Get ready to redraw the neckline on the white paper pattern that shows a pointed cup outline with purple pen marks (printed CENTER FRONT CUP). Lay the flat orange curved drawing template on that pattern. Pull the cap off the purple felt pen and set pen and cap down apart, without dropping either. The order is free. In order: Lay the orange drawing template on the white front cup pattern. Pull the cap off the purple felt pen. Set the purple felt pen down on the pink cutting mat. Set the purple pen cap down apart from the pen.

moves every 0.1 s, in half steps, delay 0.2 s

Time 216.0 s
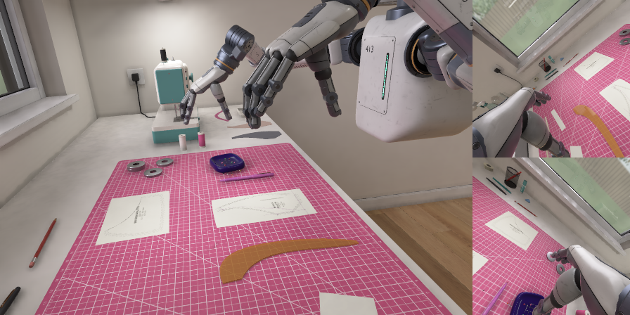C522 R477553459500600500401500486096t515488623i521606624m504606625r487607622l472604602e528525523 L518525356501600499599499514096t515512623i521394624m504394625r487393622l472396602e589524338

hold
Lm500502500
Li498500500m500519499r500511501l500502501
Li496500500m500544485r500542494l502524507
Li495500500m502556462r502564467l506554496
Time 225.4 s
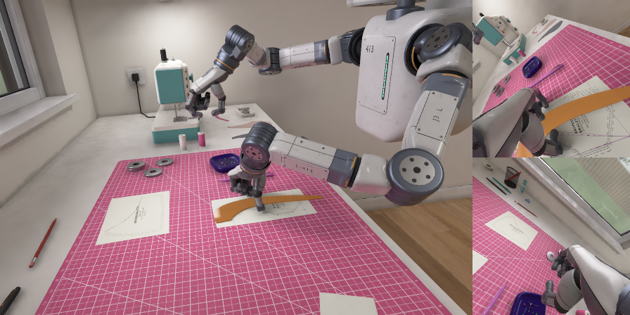C522 R477553459500600500401500486011t517528606i518566607m506544574r490540566l478539559e528525523 L506596417499600499526499403028t516482607i516422607m506456573r490459565l479461558e569561366

R513512495500514500500 L501478497502498499500t500498500i500501500m500500497r500500497l501499498
R528524492500530500500 L500456496505494502500t499506501i499494502m500500504r500500502l500500503
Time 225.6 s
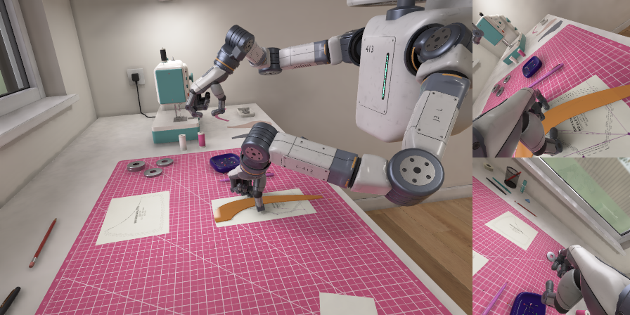C522 R477553459500600500401500486011t517528606i518566607m506544574r490540566l478539559e528525523 L506597417500600499526499403021t516478606i517428606m507457571r490459563l479460557e569561366

R539536488500544500500 L502454490513482507500t499508501r500499503
R547544486500554500500e487504464 L505462484523468508500t500499501i500503502r500500505l500501504
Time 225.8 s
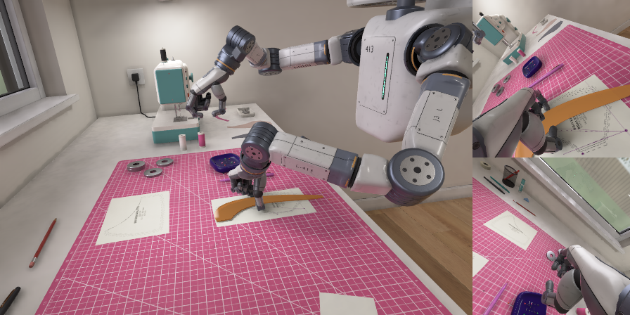C522 R478554458500600500400500490011t517528606i518566607m506544574r490540566l478539559e527526523 L506595417500600499527499404019t517477606i517429606m506457570r490459562l479460556e569560366

R551546484500560500500e483488455 L504470478529460512500t501496500i501505500
R551544486500560500500e482480449 L502476474528458514500
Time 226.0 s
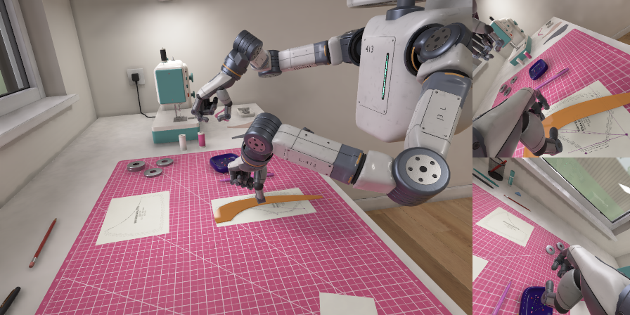C522 R482557457500600500400500506011t517528606i518566607m506544574r490540566l479539559e527528520 L506590416497600503532504405026t516481606i516424608m507457573r490459563l479460558e571560363

R552546488501560497500e483480448 L505482475527460517500t501497499i501504499
R552548488499560498500e487488446 L506484477525460521500
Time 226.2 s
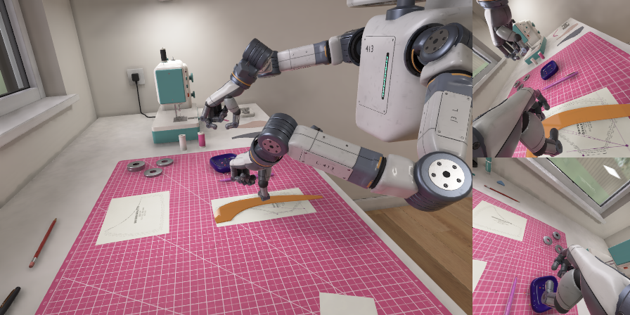C522 R488563456500600500404500528011t517528606i518566607m506544574r490540566l479539559e525526516 L507586414492599513546515412022t516479607i517428608m507457574r490459566l479461559e578561360

R552548488500558500500e489488442 L504484478523460522500t500499500i500503500
R552548488500560500500e492488438 L504484478521460523500t500497500
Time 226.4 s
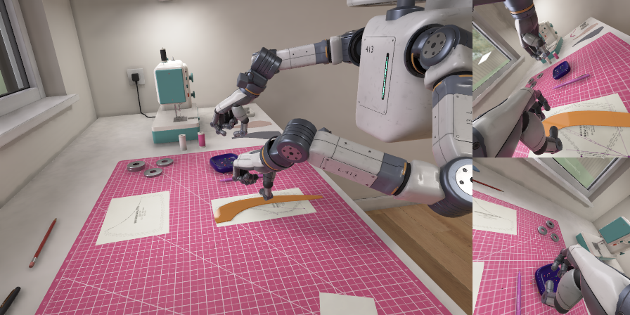C522 R494568455500600500413500549011t517528606i518566607m506544574r490540566l479539559e523524510 L507584411483596522557527423019t517477606i517430608m507457574r490459566l479461560e587563358

R551546486500562500500e495492437 L507486478519460524500t500499500i500502500m500500499r500500499
R550544487500560500500e499496439 L507488483516464521500t500498500i499500500m499500500r500501500
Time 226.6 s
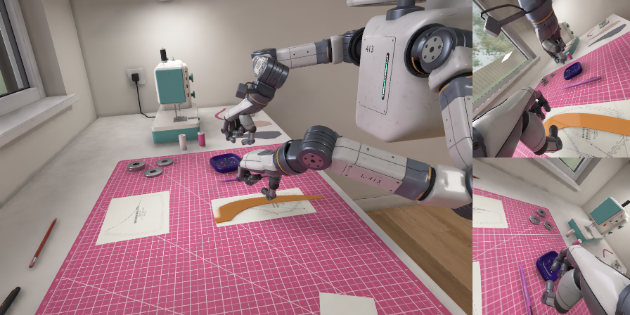C522 R499573453500600500425500567011t517528606i518566607m506544574r490540566l479539559e522523504 L507582409472592526565539435017t517476606i517432607m507457574r490459566l479461560e596564357

R542550489499558498500e501498447 L507490487511472517500t500499499i500503499m500500499r500500499l500500499
R530550493499554498500e502500458 L504492491507482512500t500499500i500499500m500500501r500500501l501500500
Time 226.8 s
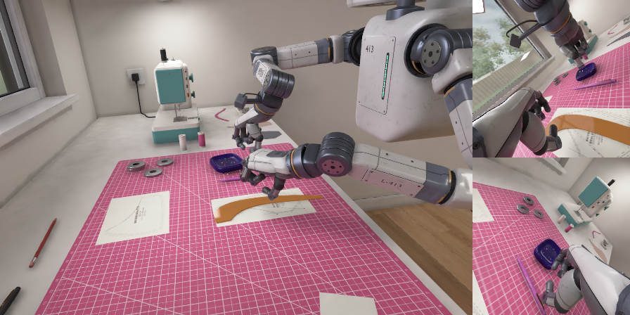C522 R505578452500600500443500582011t517528606i518566607m506544574r490540566l479539559e521522497 L507580406459587528570549449015t517475606i517433608m507457574r490459566l479461560e604566359

R519544497499544498500e503500467 L500496496504490507500l501500500
R510536497500530500500e503500476 Ll500500501
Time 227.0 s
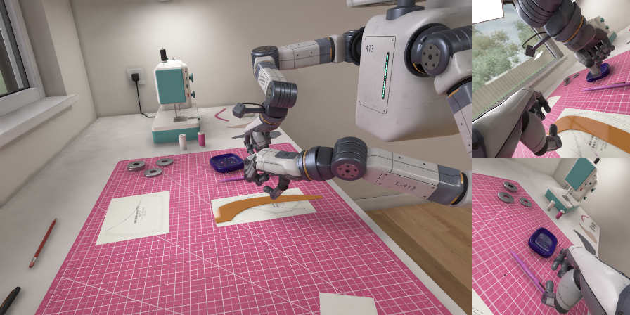C522 R510584451500600500462500593011t517528606i518566607m506544574r490540566l479539559e521522491 L508578404451583527572556459014t517474606i517433608m506457574r490460566l479461560e610568363

R502520499500516500500e502500487 L500500500
hold
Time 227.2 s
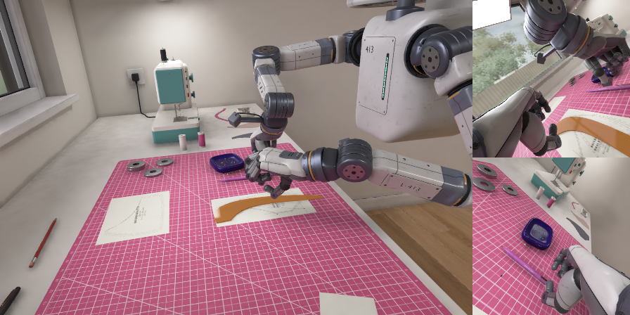C522 R513589451500600500479500598011t517528606i518566607m506544574r490540566l479539559e522522488 L508578404447581526572559464013t517473606i517433607m506457574r490460566l479461559e613570365

R500500500 Lr500500499
hold
